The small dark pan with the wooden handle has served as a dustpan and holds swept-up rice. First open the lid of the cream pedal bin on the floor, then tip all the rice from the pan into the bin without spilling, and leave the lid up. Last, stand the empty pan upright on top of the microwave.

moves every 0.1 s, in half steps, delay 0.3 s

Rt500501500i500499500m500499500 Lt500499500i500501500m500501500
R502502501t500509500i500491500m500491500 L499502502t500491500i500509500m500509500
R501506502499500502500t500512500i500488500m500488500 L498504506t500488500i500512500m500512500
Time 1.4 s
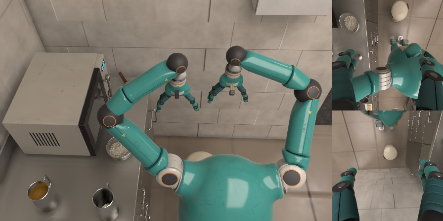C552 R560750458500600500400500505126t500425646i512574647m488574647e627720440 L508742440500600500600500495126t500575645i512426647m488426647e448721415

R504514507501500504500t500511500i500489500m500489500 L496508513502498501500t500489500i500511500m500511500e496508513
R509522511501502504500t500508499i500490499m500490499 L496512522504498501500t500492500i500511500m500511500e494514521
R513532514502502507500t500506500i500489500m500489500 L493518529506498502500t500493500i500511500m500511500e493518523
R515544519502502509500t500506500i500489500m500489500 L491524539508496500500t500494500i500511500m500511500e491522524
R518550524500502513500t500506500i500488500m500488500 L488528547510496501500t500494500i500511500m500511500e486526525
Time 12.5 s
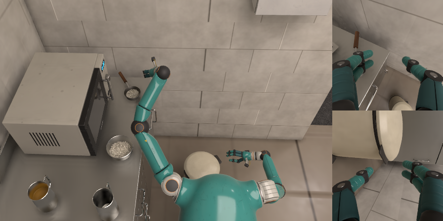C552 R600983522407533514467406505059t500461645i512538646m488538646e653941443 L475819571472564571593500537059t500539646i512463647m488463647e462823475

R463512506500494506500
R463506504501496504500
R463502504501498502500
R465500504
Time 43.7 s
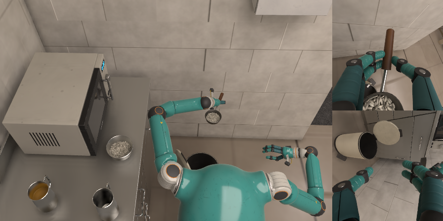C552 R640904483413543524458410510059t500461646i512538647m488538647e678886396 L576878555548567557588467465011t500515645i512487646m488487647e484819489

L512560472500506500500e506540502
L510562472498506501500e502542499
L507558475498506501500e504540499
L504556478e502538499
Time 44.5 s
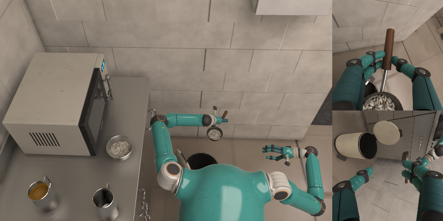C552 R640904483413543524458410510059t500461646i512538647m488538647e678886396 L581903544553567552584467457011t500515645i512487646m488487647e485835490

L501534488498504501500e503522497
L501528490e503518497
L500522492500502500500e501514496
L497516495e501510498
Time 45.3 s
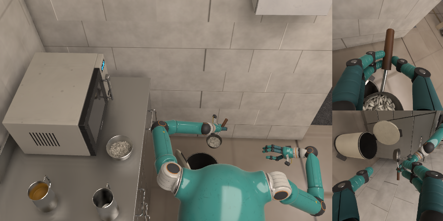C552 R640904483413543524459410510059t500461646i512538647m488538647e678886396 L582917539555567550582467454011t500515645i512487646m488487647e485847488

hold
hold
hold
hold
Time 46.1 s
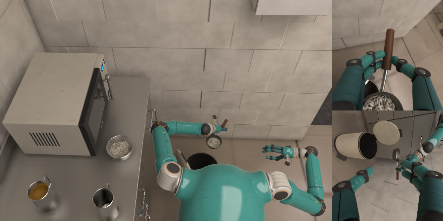C552 R640904483413543524459410510059t500461646i512538647m488538647e678886396 L582918539555567550582467454011t500515645i512487646m488487647e485847488

hold
hold
Le510478507
Le519460512
Le523452513
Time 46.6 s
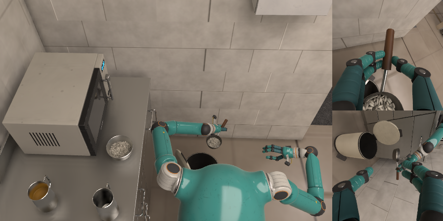C552 R640904483413543524458410510059t500461646i512538647m488538647e678886396 L582918539555567550582467454011t500515645i512487646m488487647e485847488

Le526452512
Le526456510
Le527460508
Le522468504
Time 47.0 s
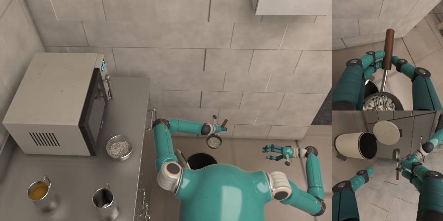C552 R640904483413543524458410510059t500461646i512538647m488538647e678886396 L582917539555567550582467454011t500515645i512487646m488487647e488841489

hold
hold
hold
hold
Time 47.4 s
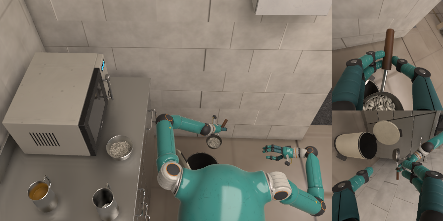C552 R640904483413543524458410510059t500461646i512538647m488538647e678886396 L582917539555567550582467454011t500515645i512487646m488487647e493834491

L501500498
R500510500498500499500e498514501 L501510498e482536497
R501528498e494532500 L501528498498500501500e462584493
R501542498e492544500 L497546497e458614488
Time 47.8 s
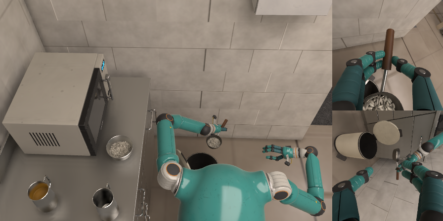C552 R640904483413543524459410510059t500461646i512538647m488538647e678886396 L582918539555567550582467454011t500515645i512487646m488487647e493834491

R500550500e492548500 L500550500e465622483
R500550500e493548502 L500548500e474612482
R499546502e496544501 L498544499e481598486
R499540502500500500500e498540501 L500536500e485588487
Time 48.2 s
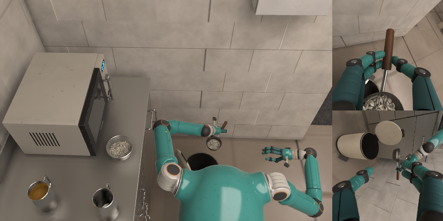C552 R640911482413543523458410511059t500461646i512538647m488538647e677894396 L582925539555567550583467454011t500515645i512487646m488487647e485856488

R500538500e498542501 L500538500e488592484
R500532500e500540500 L500530500e490590485
Re502532501 L500514500e492574485
R500502500502500501500 Le497542489
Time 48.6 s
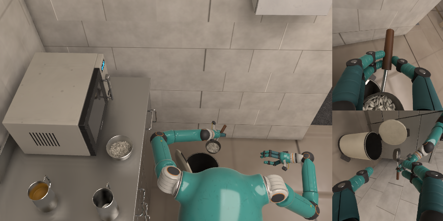C552 R640921483413543523458410511059t500461646i512538647m488538647e676904396 L582935539555567550583467454011t500515645i512487646m488487647e482877485

R500498500
hold
hold
L500500500i500519493m500526484
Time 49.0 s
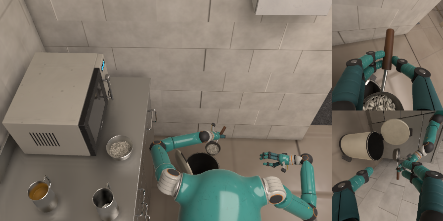C552 R640924483413543524459410511059t500461646i512538647m488538647e676908396 L582937539555567550582467454011t500515645i512487646m488487647e481888482

hold
hold
hold
hold
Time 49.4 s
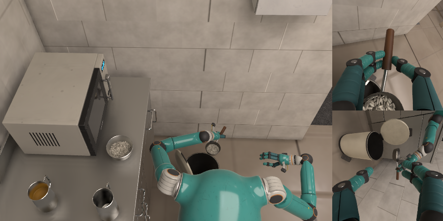C552 R640924483413543524459410511059t500461646i512538647m488538647e676908396 L582937539555567550582467454011t500515645i512487646m488487647e481888482

hold
hold
hold
Le498488506
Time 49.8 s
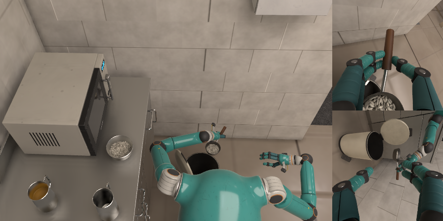C552 R640924483413543524459410511059t500461646i512538647m488538647e676908396 L582937539555567550582467454011t500515645i512487647m488487647e481888482

Le499466516
Le501448525
Le505442526
Le507444525
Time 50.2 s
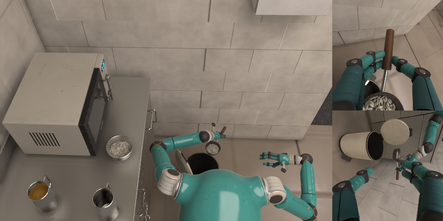C552 R640924483413543524459410511059t500461646i512538647m488538647e676908396 L582938539555567550582467454011t500515645i512487647m488487647e481885484

Le512444524
Le514442523
L500498500499502502500e519444520
Le520448516
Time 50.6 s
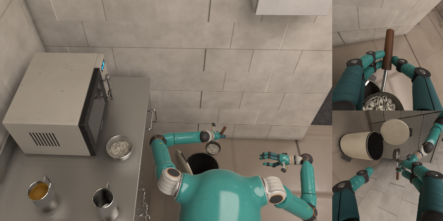C552 R640924483413543524459410511059t500461646i512538647m488538647e676908396 L582937539555567550582467454011t500515645i512487647m488487647e482876488

Le516464511
Le507484504
Le503494503
Le503494503
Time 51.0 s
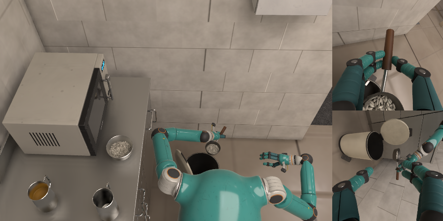C552 R640924483413543524459410511059t500461646i512538647m488538647e676908396 L582937539555567550582467453011t500515645i512487647m488487647e485866491

hold
hold
L498500499
L496504499
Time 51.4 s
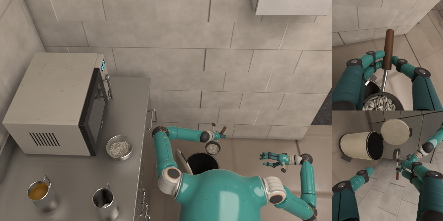C552 R640924483413543524459410511059t500461646i512538647m488538647e676908396 L582938539555567550582467453011t500515645i512487647m488487647e486864492

L494508498499500504500
L492510500501500504500
L490514499503500505500e501504498
L485520500502500507500e501506498
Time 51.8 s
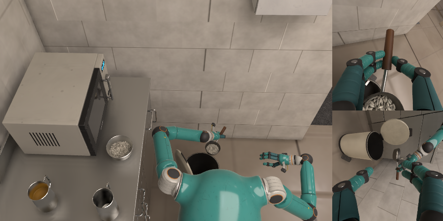C552 R640924483413543524459410511059t500461646i512538647m488538647e676908396 L581938539555567550582468453011t500515645i512487647m488487647e485864492

L484522499503500509500e502506499
L482524499503500509500e500506500
L477526500503500511500e500506500
L475528501505500512500e499506498
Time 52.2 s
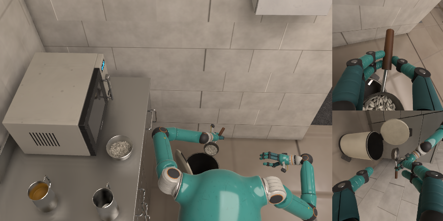C552 R640924483413543524459410511059t500461646i512538647m488538647e676908396 L579941539553568551583471453011t500515645i512487647m488487647e485866491

L473526500506500514500e501504498
L473524498506500516500e502504499
L473520500508500517500e502502501
L473518500508500517500e504500501
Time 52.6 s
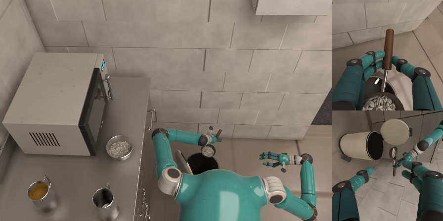C552 R640924483413543524459410511059t500461646i512538647m488538647e676908396 L574947539547570554585479452011t500515645i512487647m488487647e485868491

L473518498508498517500e506500502
L475516499508500517500e508500502
L478516498507500519500e510500501
L478514498507500519500e512500501
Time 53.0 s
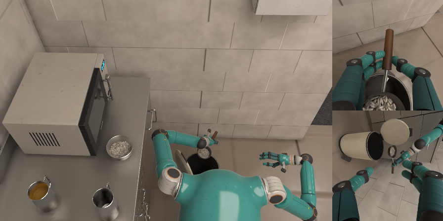C552 R640924483413543524459410511059t500461646i512538647m488538647e676908396 L568953540538571559587494451011t500515645i512487647m488487647e485869491

L480512496507500519500e514500502
L483512495509500519500e516502503
L489510495509500519500e522504502
L491508495509500519500e524502503
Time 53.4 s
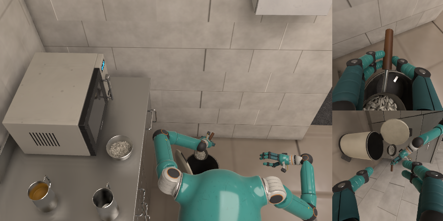C552 R640924483413543524459410511059t500461646i512538647m488538647e676908396 L562956539529572563587508451011t500516645i512487647m488488646e487870491

L497504497509500519500e528500504
L501502496508500521500
L502502494507498519500
L499500496506498516500
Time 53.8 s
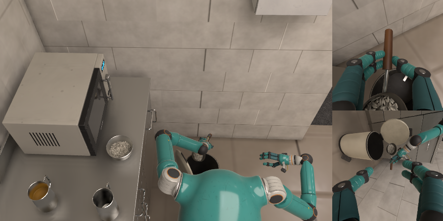C552 R640924483413543524459410511059t500461646i512538647m488538647e676908396 L560958538519570569585524452011t500516645i512487647m488488646e491871491

L499502496504500514500
L501500498505500512500
L502500499503500509500
L501498498502500507500
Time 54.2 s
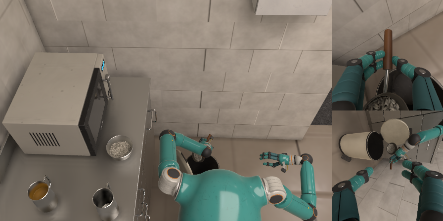C552 R640924483413543524459410511059t500461646i512538647m488538647e676908396 L560959538511568572581536454011t500516645i512487646m488488646e496872491

L501498498501500504500
L501500498501500504500
hold
hold
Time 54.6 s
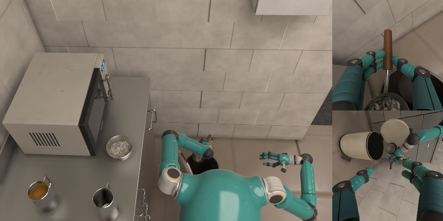C552 R640924483413543524459410511059t500461646i512538647m488538647e676908396 L560959538507566575579542455011t500516645i512487646m488488646e499872491

hold
hold
hold
hold
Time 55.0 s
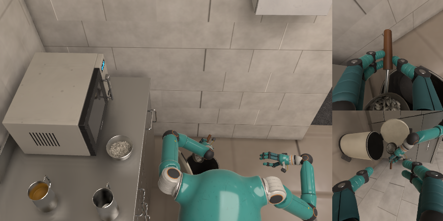C552 R640924483413543524459410511059t500461646i512538647m488538647e676908396 L560959537506566575578544456011t500516645i512487646m488489646e500873491

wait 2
L500498500499500502500
L501498498501500504500
hold
L501498498500500506500
